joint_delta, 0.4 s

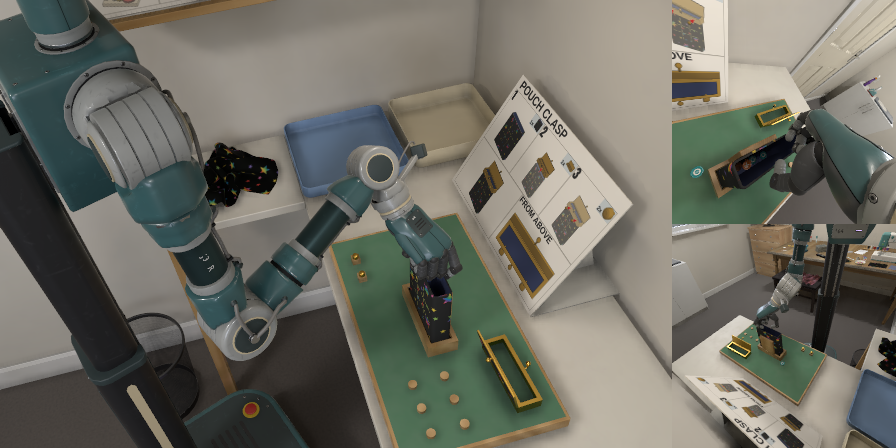R joints 1 9 -4 115 152 106 -110, 424 -280 193, 0 0 -100, 24 -97 0, 19, tips 17 23 107, 17 71 107, 6 43 74, -10 40 66, -22 40 58. Torso joints 906. Base. Camera -58 -823 1066, 34 61 -72, 82 -57 -9

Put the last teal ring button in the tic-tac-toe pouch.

R507500495509497511492501t500500501i500500500m499500500r500500500l500499501 B500500500
